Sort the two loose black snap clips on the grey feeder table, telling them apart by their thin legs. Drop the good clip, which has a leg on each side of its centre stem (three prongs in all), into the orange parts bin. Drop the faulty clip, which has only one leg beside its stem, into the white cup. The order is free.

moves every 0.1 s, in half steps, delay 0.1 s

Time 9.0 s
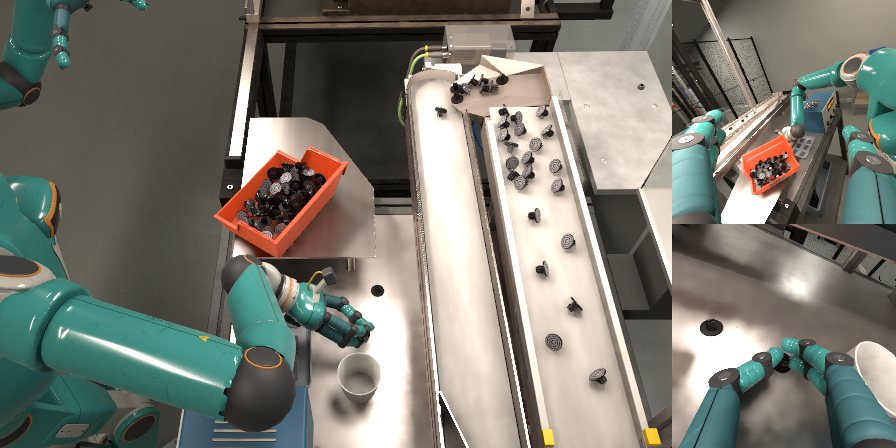C555 R504745368581558490514464408000t500490645i512505645m488511647e472670311 L405650450557507418422535449126t500575645i512426647m488426647e334709487

R496462504500494503500
R497474506
R498484504500498500500
R499494501
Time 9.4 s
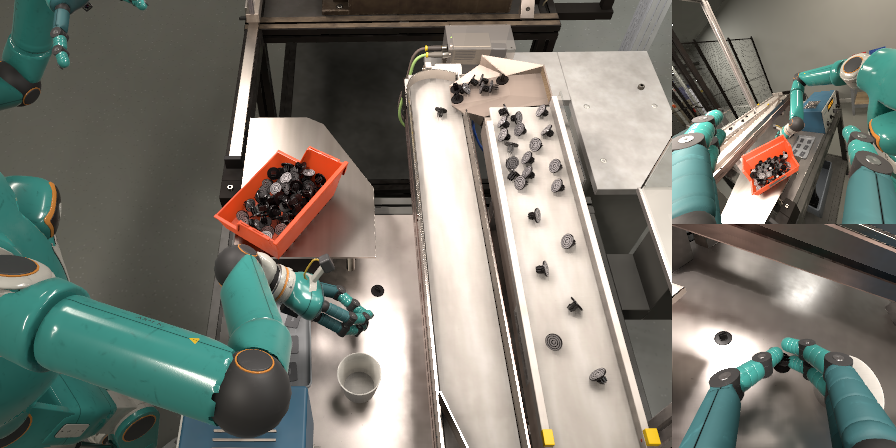C555 R504738369581559493518464408001t500490646i512505646m488511647e471666309 L405650450557507418422535449126t500575645i512426647m488426647e334709487

hold
hold
R501490501500498500500
R501476504500496500500
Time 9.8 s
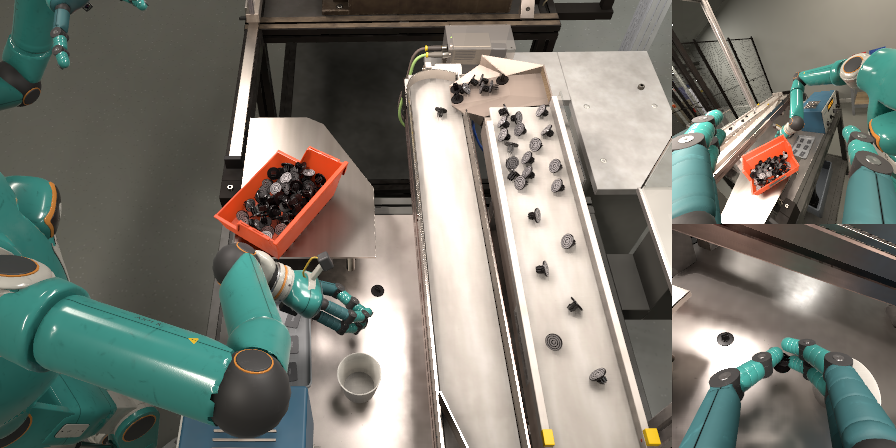C555 R504737369581558493518464408001t500490646i512505646m488511647e471665309 L405650450557507418422535449126t500575645i512426647m488426647e334709487

R501454513499492501500
R499438520499488501500
R495422532500486503500
R486416543500484503500
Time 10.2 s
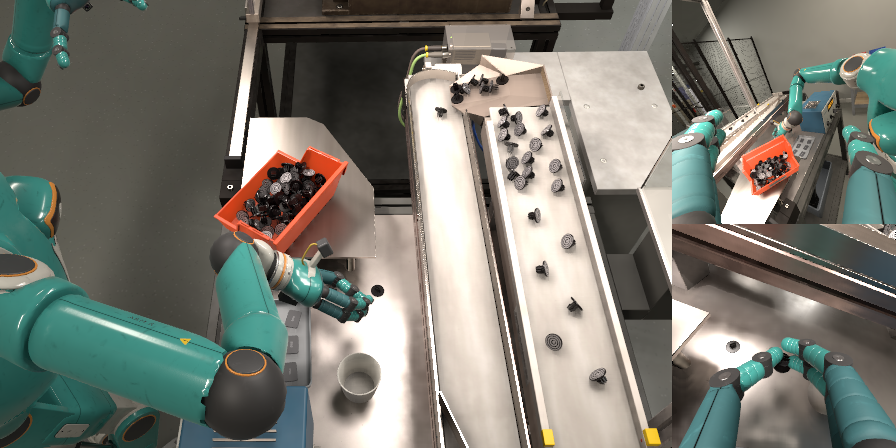C555 R503723374580559500527464411001t500490646i512505646m488511647e470657306 L405650450557507418422535449126t500575645i512426647m488426647e334709487

R476418556500484503500
R467426561500482503500
R459436567500482503500e510482540
R451442571499484501500
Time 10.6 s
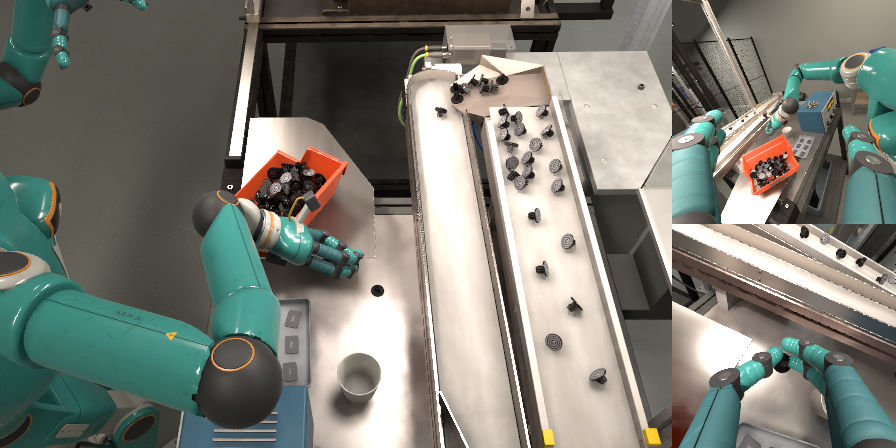C555 R498709385579561509537465414001t500490646i512505646m488511647e471652311 L405650450557507418422535449126t500575645i512426647m488426647e334709487

R444452572499482501500
R442462572500482503500
R439472575500484503500
R437490576500484503500
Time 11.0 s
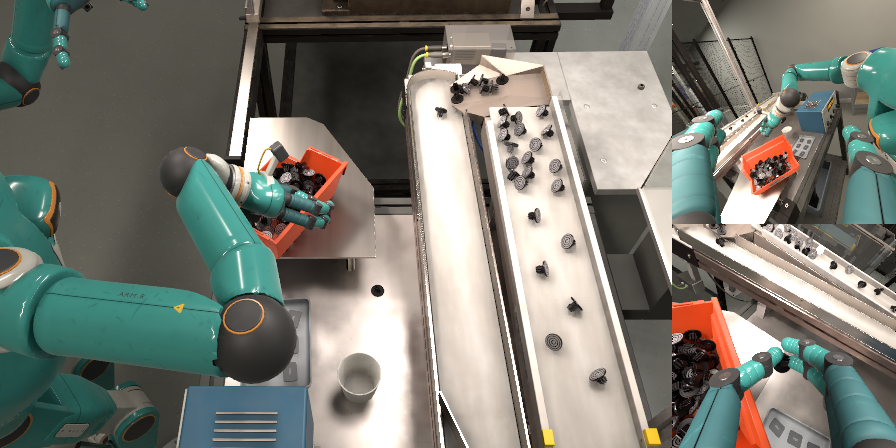C555 R486698401576562519549465420001t500490646i512505646m488511647e475653326 L405650450557507418422535449126t500575645i512426647m488426647e334709487

R442512572500484503500e509516582
R453528561500486503500
R466536546500488503500
R478538529501490501500
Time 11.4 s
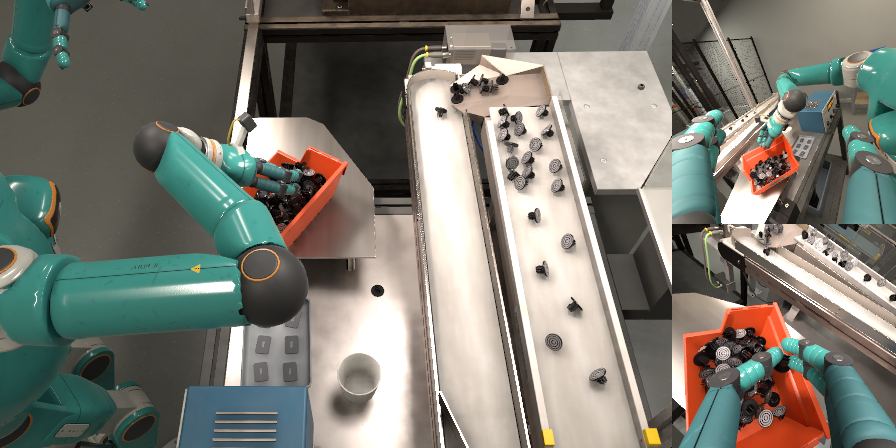C555 R474702416572564527558466426001t500490646i512505646m488511647e476657341 L405650450557507418422535449126t500575645i512426647m488426647e334709487

R488532517500492500500
R496520510
R498508504500498500500
hold
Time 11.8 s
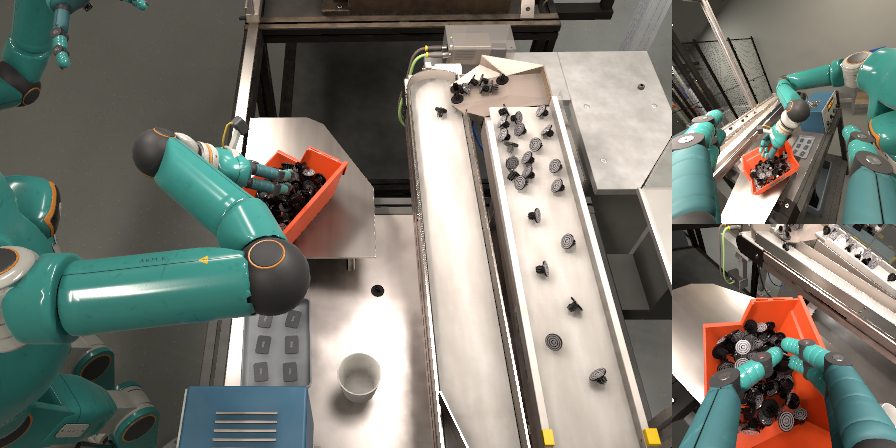C555 R471707420571564530561466429001t500490646i512505646m488511647e476661343 L405650450557507418422535449126t500575645i512426647m488426647e334709487

hold
hold
Rt500502499m500497499
Rt500499500m500499500
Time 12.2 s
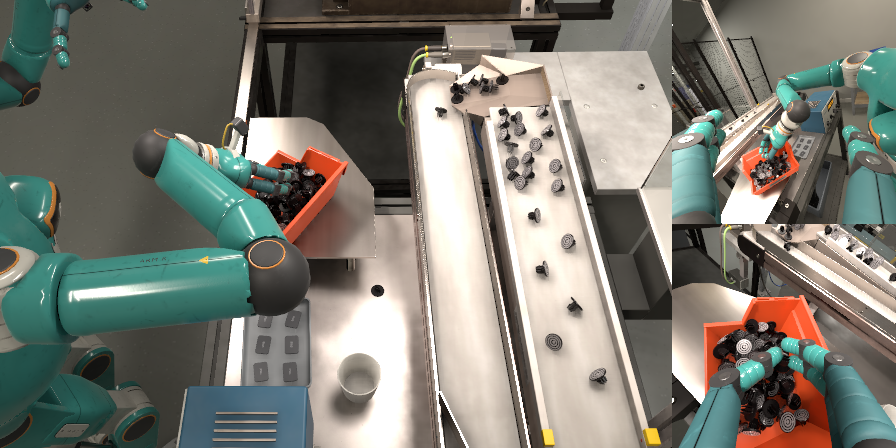C555 R471708420570564531562466429001t500490646i512505646m488511647e476661343 L405650450557507418422535449126t500575645i512426647m488426647e334709487

Rt500498500i500502500m500502500
Rt500497500i500503500m500503500
Rt500496500i500505500m500504500
Rt500493500i500510501m500508500
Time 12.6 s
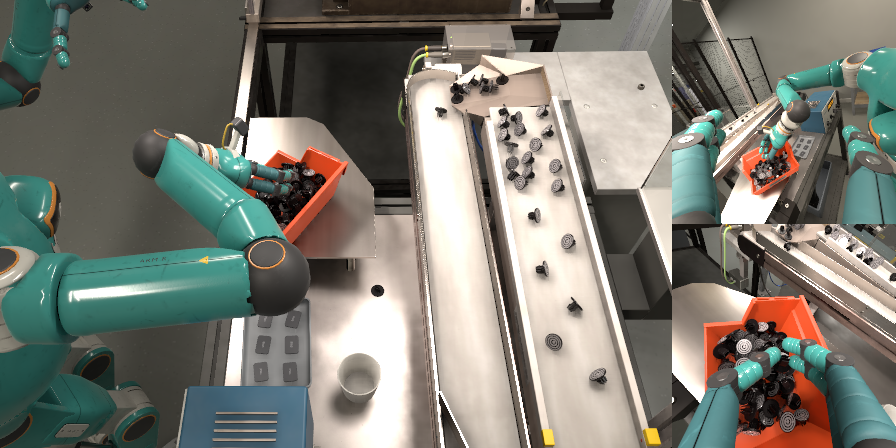C555 R471708420570564531562466429008t500486646i512508646m488514648e476661343 L405650450557507418422535449126t500575645i512426647m488426647e334709487

Rt500492500i500511501
Rm500505499
Rt500497500m500502499
hold
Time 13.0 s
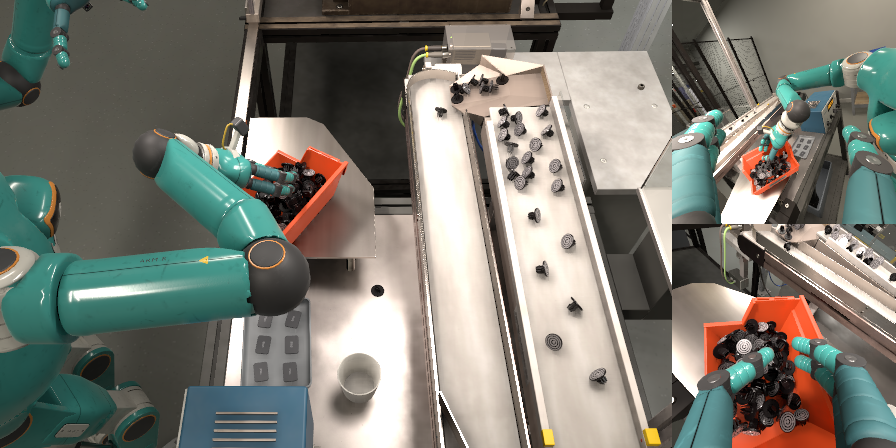C555 R471708420570564531562466429022t500480646i512518647m488519647e476661343 L405650450557507418422535449126t500575645i512426647m488426647e334709487

Ri500501500
hold
R501494499
R504484496500498500500
R516470488499494501500
R533456477499490501500
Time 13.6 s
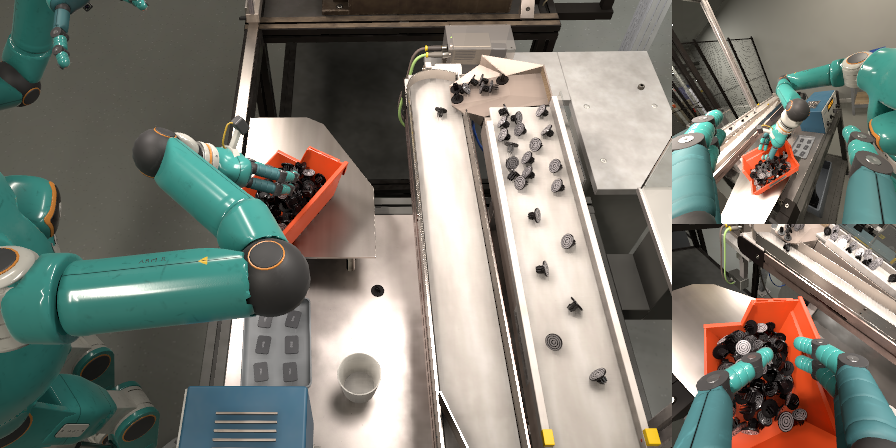C555 R473704419570564532563466431023t500479646i512519647m488520647e476658340 L405650450557507418422535449126t500575645i512426647m488426647e334709487

R552456462500486503500
R569468445500484503500
R577488433499484501500
R575510428499482501500
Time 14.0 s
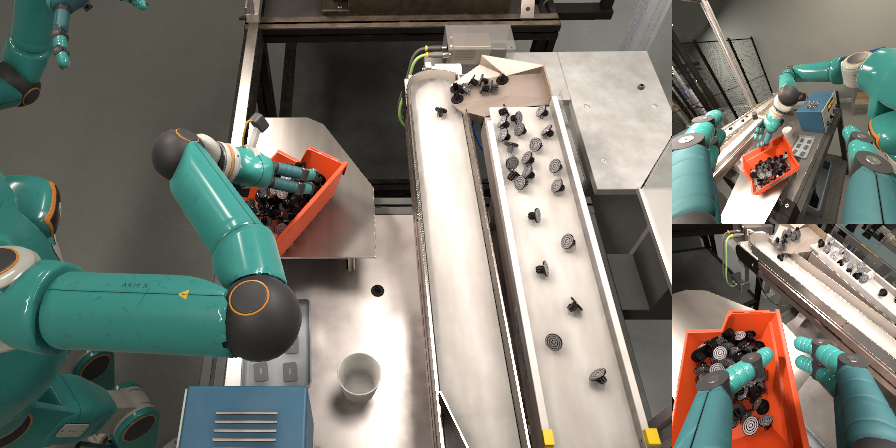C555 R487698408565566539571467438023t500479646i512519647m488520647e472649314 L405650450557507418422535449126t500575645i512426647m488426647e334709487

R570532428499482501500
R561550428499482501500
R550566433497482503500
R540580440500482503500
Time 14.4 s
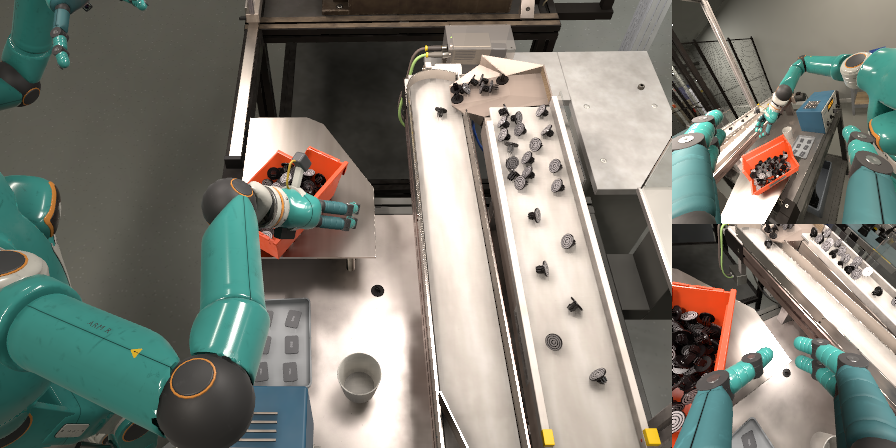C555 R499706394559567545578466447023t500479646i512519647m488520647e461644295 L405650450557507418422535449126t500575645i512426647m488426647e334709487

R530590453500482503500
R522598465499484501500
R519598482499484501500
R516594499500484503500
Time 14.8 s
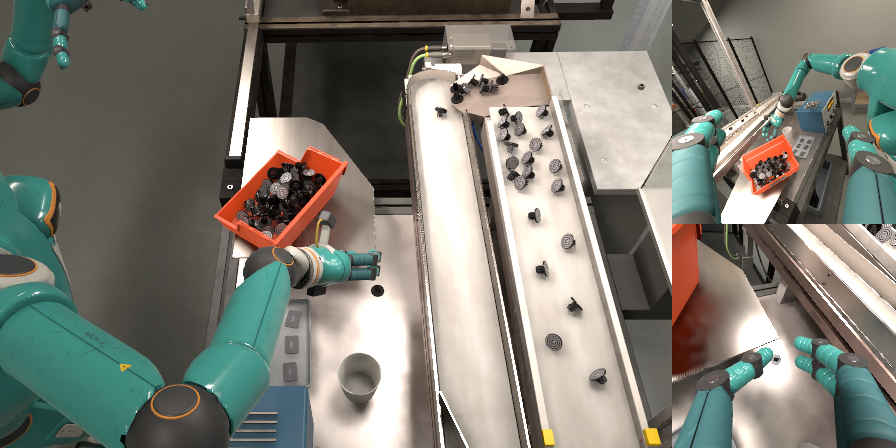C555 R505726384552568552585467458023t500479646i512519647m488520647e460648292 L405650450557507418422535449126t500575645i512426647m488426647e334709487

R512582513499486501500e526542528
R512564522499490501500e525536529
R511542523499492501500e516536520
R507524516
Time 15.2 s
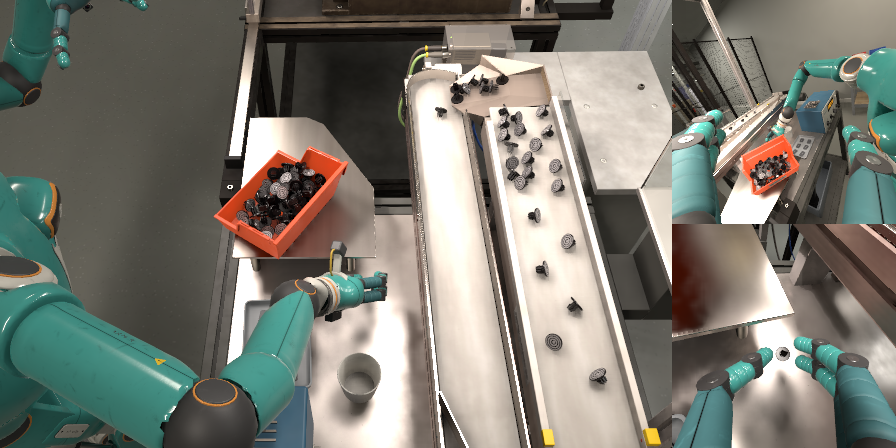C555 R508743388545570556589469468023t500479646i512519647m488520647e465656298 L405650450557507418422535449126t500575645i512426647m488426647e334709487

R504512507500498500500
hold
R501500501
hold
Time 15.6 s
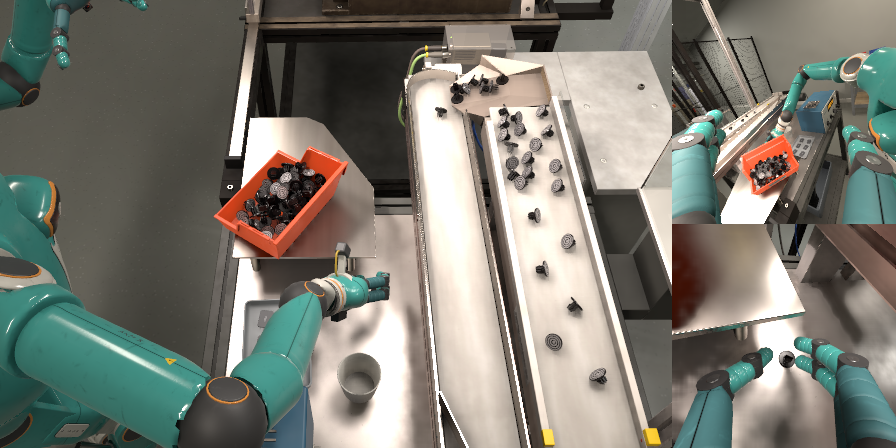C555 R508745389544570556590469469023t500479646i512519647m488520647e466658298 L405650450557507418422535449126t500575645i512426647m488426647e334709487

hold
R504502502
R510508502
R513518502e501522499
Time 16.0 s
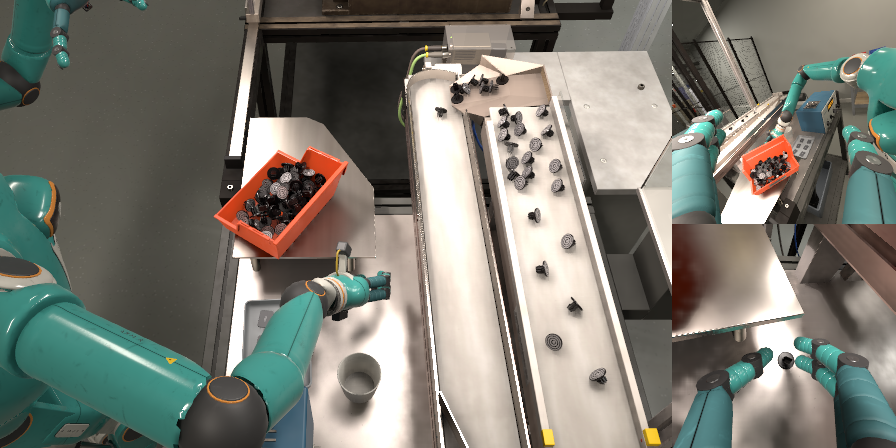C555 R509746389544570556590469469023t500479646i512519647m488520647e466659299 L405650450557507418422535449126t500575645i512426647m488426647e334709487

R514522500e501530499
R510520499
R504510502
hold
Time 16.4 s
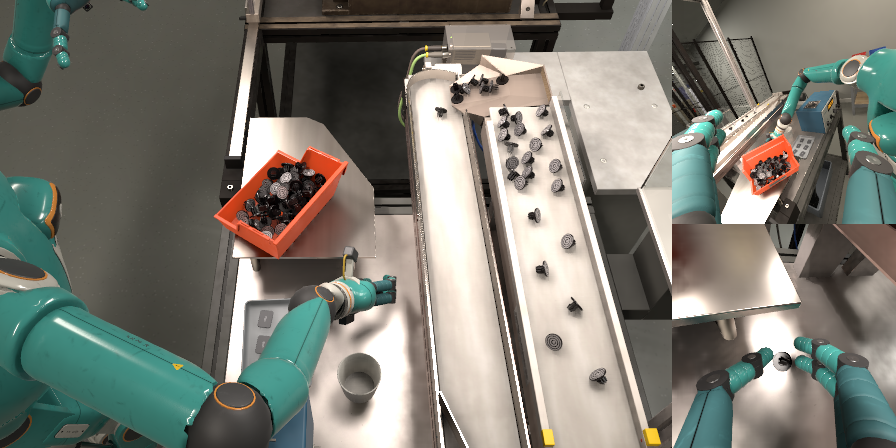C555 R511749389544569557590469469022t500481645i512519647m488520647e467663299 L405649450557507418422535449126t500575645i512426647m488426647e334709487

Rt500499500
hold
Rt500504500i500494500m500495500
hold
Rm500495500
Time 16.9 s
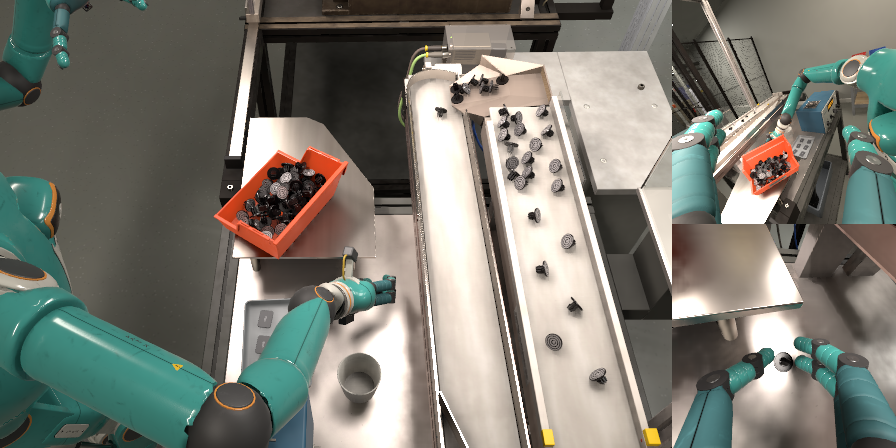C555 R511749389544570557590469468018t500482645i512517647m488518647e467664299 L405650450557507418422535449126t500575645i512426647m488426647e334709487

Rt500504501i500494500m500495500
Rt500504501i500494500m500495500
Rt500504500i500494499m500495500
Rt500505500i500494500m500495500
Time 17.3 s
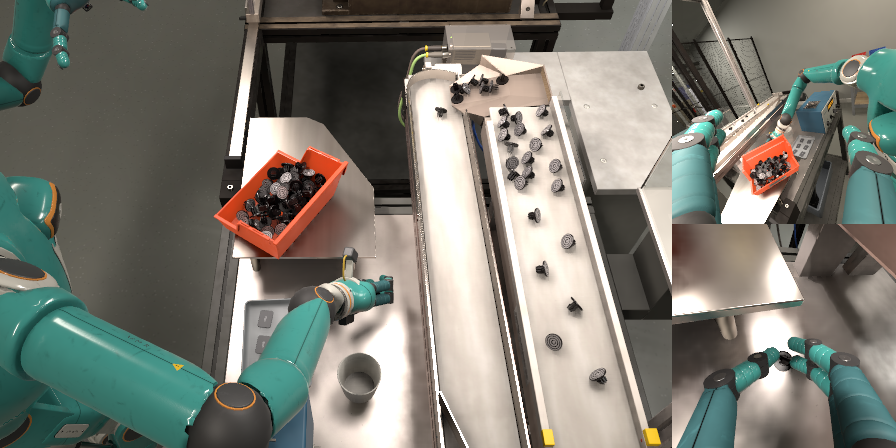C555 R511750389544570556590469468005t500488646i512509647m488512647e467664299 L405650450557507418422535449126t500575645i512426647m488426647e334709487

Rt500505500i500495500m500499500
Rt500501500i500499500m500498499
Rt500503498i500499498m500496498
R501498499500502500500i500499498m500494497
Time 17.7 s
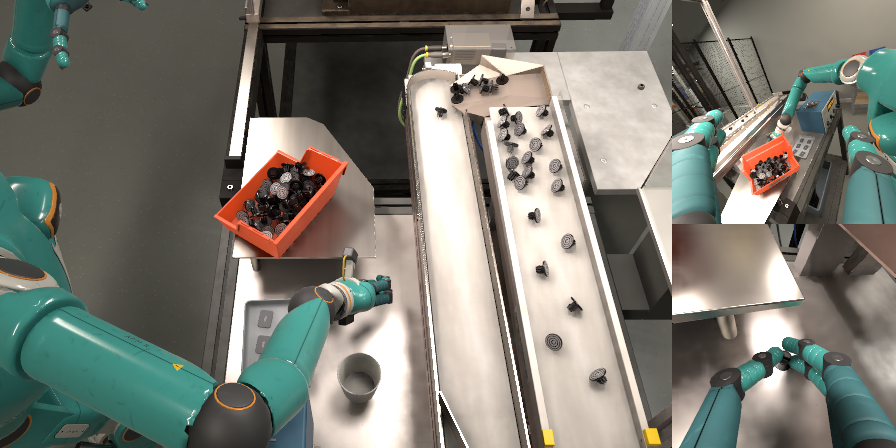C555 R511750389544570556590469468002t500490646i512505646m488512647e467664299 L405650450557507418422535449126t500575645i512426647m488426647e334709487

R499492496501504499500t500505498i500497499m500493498
R496482490501512499500t500504499i500498500e491502484
R493472481501520499500i500499500m500495499e488496478
R494466473501524499500t500503499
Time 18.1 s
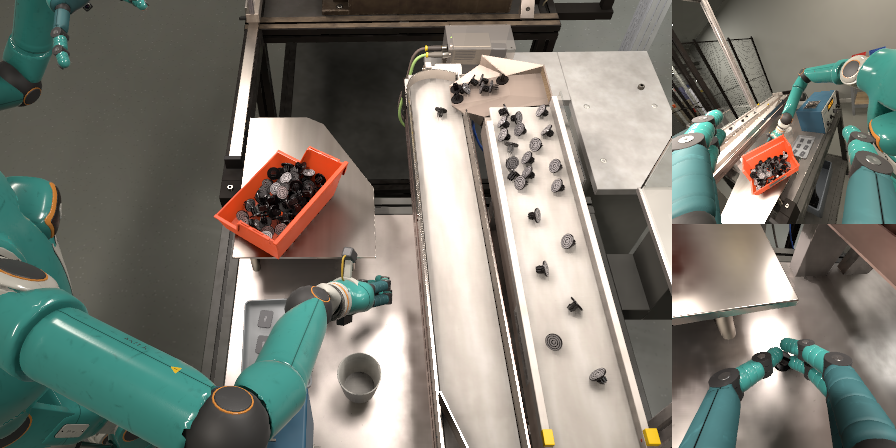C555 R511747388548569554587468462000t500490646i512503645m488511647e465663296 L405649450557507418422535449126t500575645i512426647m488426647e334709487

R491464467499528499500
R492462469500526497500
R492474472501522499500
R495484480500516500500
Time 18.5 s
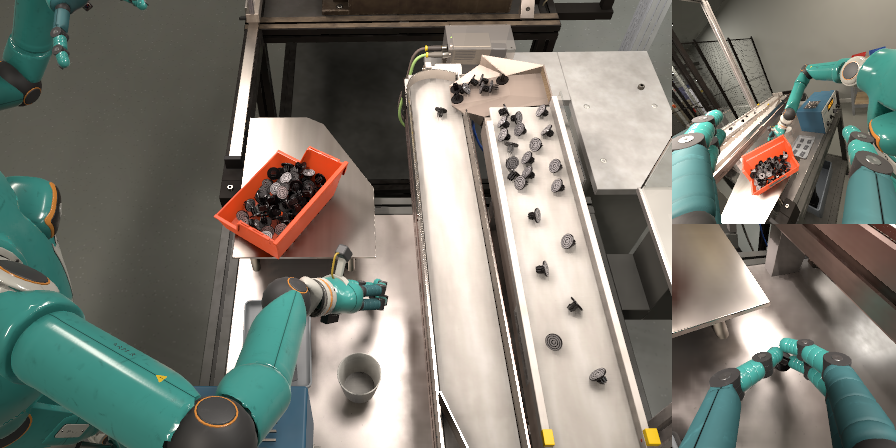C555 R509739380559568544578467446000t500490646i512503645m488511647e463658293 L405650450557507418422535449126t500575645i512426647m488426647e334709487

R497488489500510500500
R500494494500506500500
R500498497
hold
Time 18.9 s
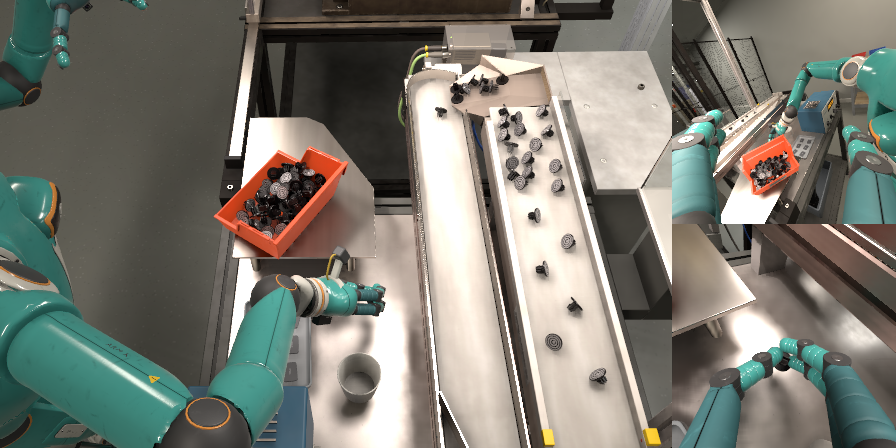C555 R509737378562568539574467441000t500490646i512503645m488511647e462657293 L405650450557507418422535449126t500575645i512426647m488426647e334709487

hold
hold
R500496494500504500500
R497492489501508499500
R494486476500514497500
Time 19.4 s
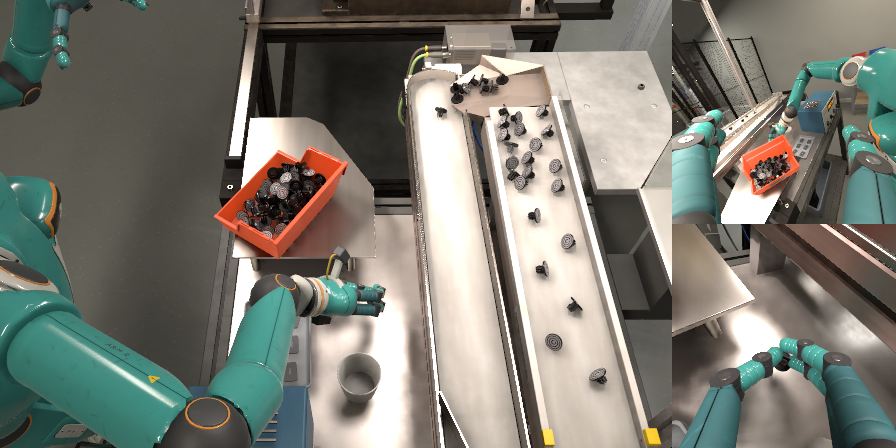C555 R509736377563568538572467439000t500490646i512503645m488511647e462656292 L405650450557507418422535449126t500575645i512426647m488426647e334709487

R491480464500520497500
R490474454502526496500
R489474447502532496500
R487476443502534496500
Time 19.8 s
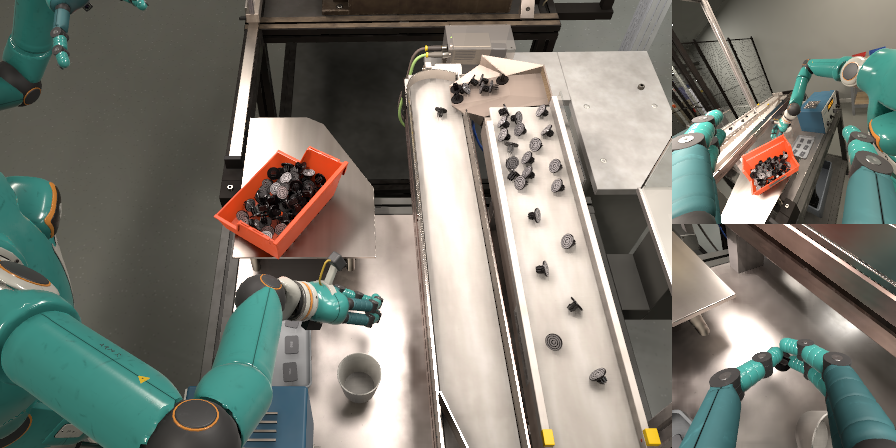C555 R507731367571566525558466426000t500490646i512503645m488511647e459651290 L405650450557507418422535449126t500575645i512426647m488426647e334709487

R487480440502532496500
R486486439502532496500
R487492440502532496500
R489506445500532497500
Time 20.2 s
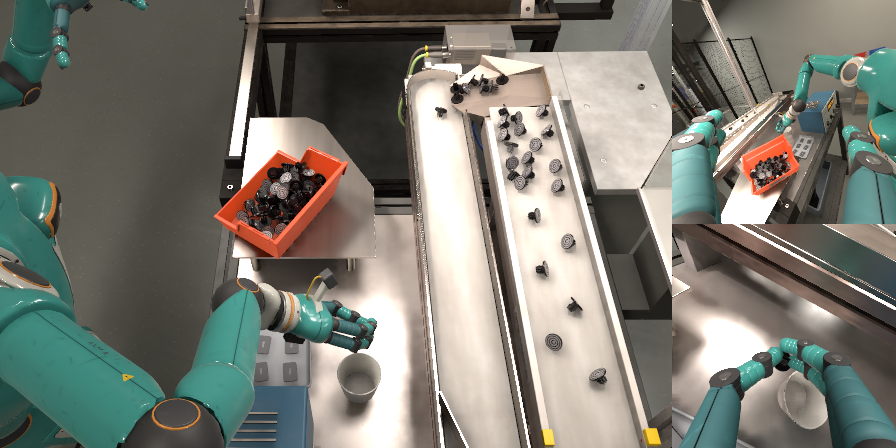C555 R504728353577563508537466414000t500490646i512503645m488511647e457646288 L405650450557507418422535449126t500575645i512426647m488426647e334709487

R491520453500528497500
R494528467500522497500
R496526476500518497500
R499520487501514499500
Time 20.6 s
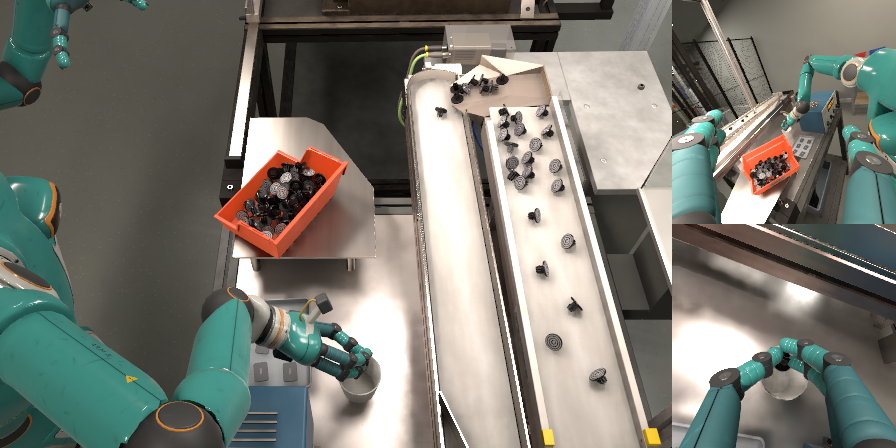C555 R502732345579562496522465409000t500490646i512503645m488511647e458651289 L405650450557507418422535449126t500575645i512426647m488426647e334709487

R500512494500508500500
hold
R499502499
hold
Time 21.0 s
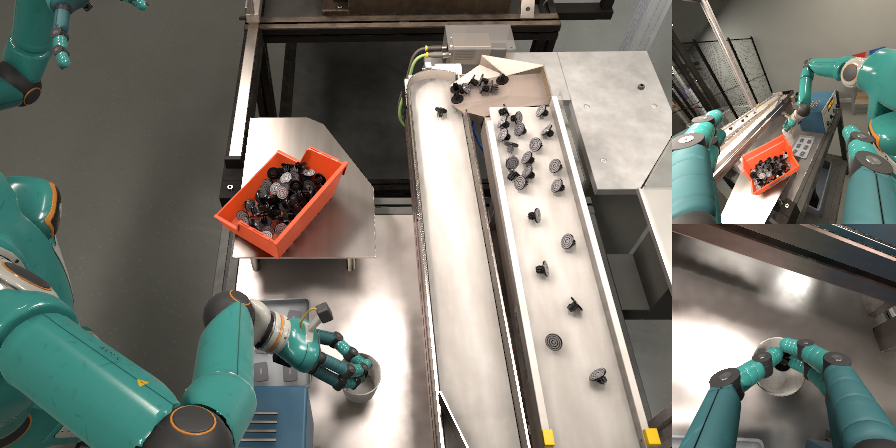C555 R502734344578561491517465408000t500490646i512503645m488511647e459653289 L405650450557507418422535449126t500575645i512426647m488426647e334709487

hold
Rm500496499
Rt500501500m500499500
Rt500499500i500501500m500501500
Rt500498500i500503500m500502500
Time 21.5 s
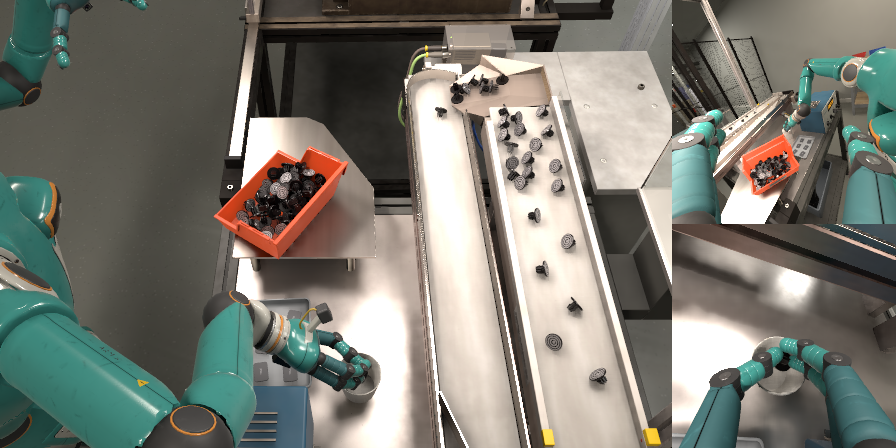C555 R502734344578561492517465408001t500490646i512503645m488512648e459653289 L405650450557507418422535449126t500575645i512426647m488426647e334709487

Rt500496500i500504500m500503500
Rt500495500i500505500m500504500
Rt500491500i500512501m500508499
Ri500512501m500505499
